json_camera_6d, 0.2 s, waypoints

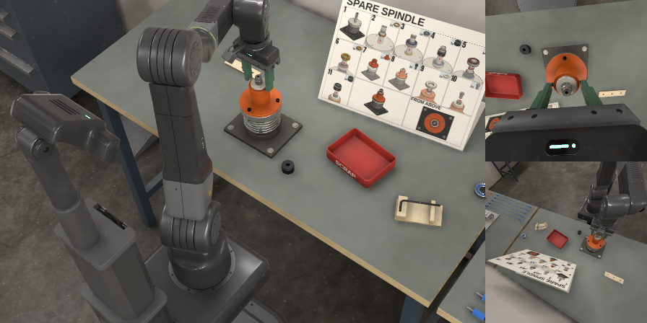R 41 -206 1640, 8 62 78, -77 -46 45, 58. Base. Camera 1349, -9 -62 -78
{"arm": {"position": [0.041, -0.206, 1.640], "rotation": [-0.638, 0.636, -0.433, -0.766, -0.464, 0.445], "gripper": 0.058}, "base": [0.000, 0.000, 0.000]}

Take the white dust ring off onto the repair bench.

{"arm": {"position": [0.041, -0.207, 1.639], "rotation": [-0.637, 0.635, -0.437, -0.767, -0.464, 0.443], "gripper": 0.030}, "base": [0.000, 0.000, 0.000]}
